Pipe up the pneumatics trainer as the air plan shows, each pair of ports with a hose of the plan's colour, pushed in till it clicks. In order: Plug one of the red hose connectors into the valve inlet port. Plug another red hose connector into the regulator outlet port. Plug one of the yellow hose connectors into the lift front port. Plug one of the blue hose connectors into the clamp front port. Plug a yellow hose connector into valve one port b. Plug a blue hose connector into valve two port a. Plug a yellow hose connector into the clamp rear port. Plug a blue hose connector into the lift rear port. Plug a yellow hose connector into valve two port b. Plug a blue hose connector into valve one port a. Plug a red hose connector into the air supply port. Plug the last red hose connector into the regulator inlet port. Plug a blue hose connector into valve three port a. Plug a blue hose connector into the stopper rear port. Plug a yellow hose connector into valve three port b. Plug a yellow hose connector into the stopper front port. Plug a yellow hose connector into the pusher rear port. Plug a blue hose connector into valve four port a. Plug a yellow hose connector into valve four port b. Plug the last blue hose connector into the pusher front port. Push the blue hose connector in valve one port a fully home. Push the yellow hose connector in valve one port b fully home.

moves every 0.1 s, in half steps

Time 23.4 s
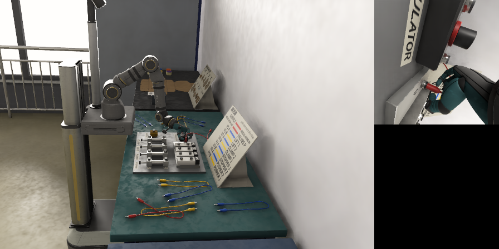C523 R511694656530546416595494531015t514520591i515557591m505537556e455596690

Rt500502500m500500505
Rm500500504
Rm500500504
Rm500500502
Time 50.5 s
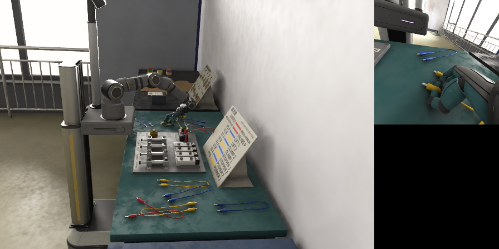C523 R480709735476587457413500550001t515528590i515547592m506537554e455628719

hold
R499488494502500499500
R497468484508504494500
R494452470519508490500
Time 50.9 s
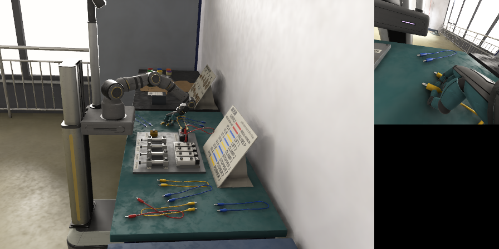C523 R480707734476588459414501551002t515528590i515547592m506538553e455625719

R490446456530512483500
R488446440536514478500t501510496i502491494
R485448428539516475500
R482450416540518472500t502511495i503489493
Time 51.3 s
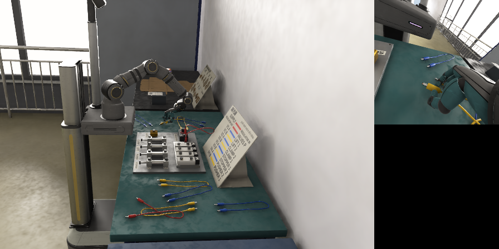C523 R479699726485596478418500557002t514528590i516547591m506538553e452606713

R478452407539518470500t502513494i503487492
R474454398539518470500t502515492i503486490
R473456392537518469500t503517491i504484489
R473458385537518469500t502516492i503485490
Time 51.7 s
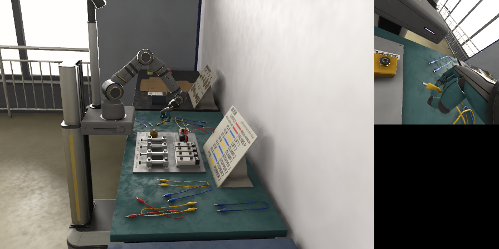C523 R476692711500600500424500565001t515528590i516546591m506538553e446590701

R471462382536518467500t502517491i503484489
R470464378536518467500t502515492i503486490
R470466374535516465500t502514493i503487491
R470470374533516464500t502509495i502490494m500500499
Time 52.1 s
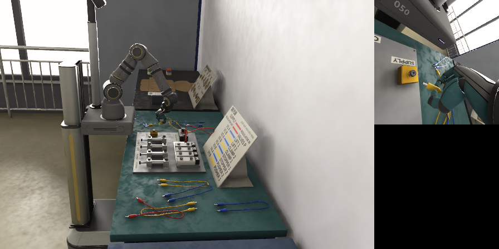C523 R472686693519597518431500572001t515528590i516546591m506538553e439580688

R470472374533516464500t502509496i502491495
R471476375532518463500
R472480377532518463500t501509496
R472484379531518461500m500500501
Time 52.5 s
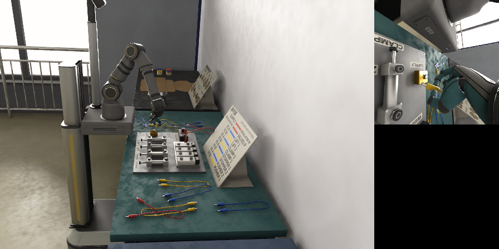C523 R468682675540586531438500578002t515528590i519546592m506538552e436578677

R472488384528518460500
R475492391528518460500
R476496397528518458500t502509496
R478502407528518458500
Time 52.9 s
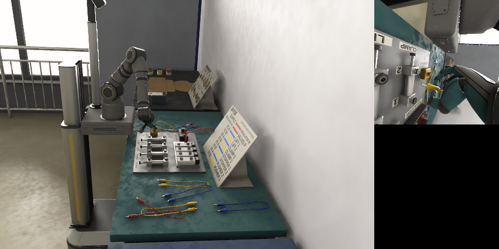C523 R465681658560570539446500584002t514528590i519546592m506538553e439582665

R479506415525518457500
R482510427523518458500t503510496i498490494
R486514441520516461500t503509496i498491494
R487518453517514464500
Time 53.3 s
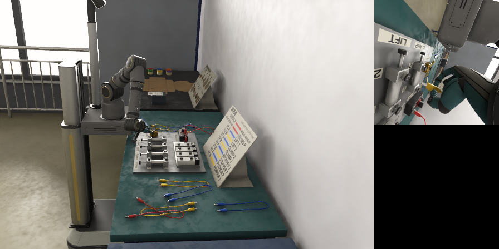C523 R463682647577550540453500588002t515528590i518546592m506538553e441590651

R491524465514512472500
R493524475509508481500
hold
R499508494502502495500
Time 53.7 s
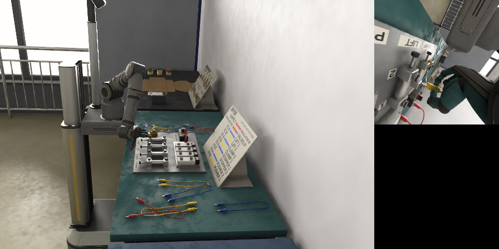C523 R462685643583539539457500590002t516528590i518546592m506538553e442597643

hold
hold
R500500500
hold
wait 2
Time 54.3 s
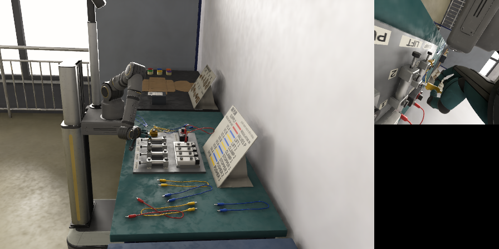C523 R462685643583539539457500590002t516528590i518546592m506538553e441598642

hold
hold
R501502502510500502500
R501504502519500503500e497522477
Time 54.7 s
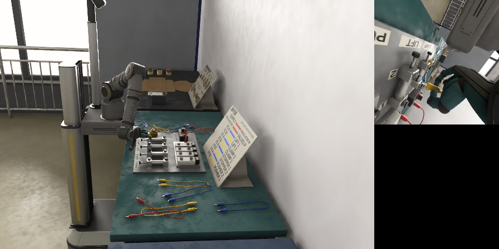C523 R462685643583538540457498590002t516528590i518546592m506538553e442598642

R501508502523500503500
R500510500520500502500e489526468
R500508500513500501500
hold
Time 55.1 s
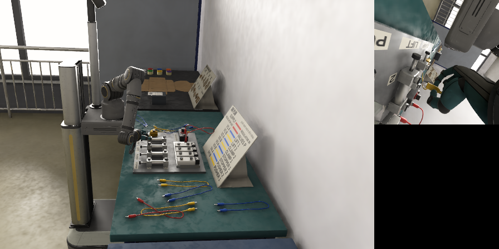C523 R462686643583535544457489590002t516528590i518546592m506538553e441602638

R501502502
hold
Rt503509496
hold
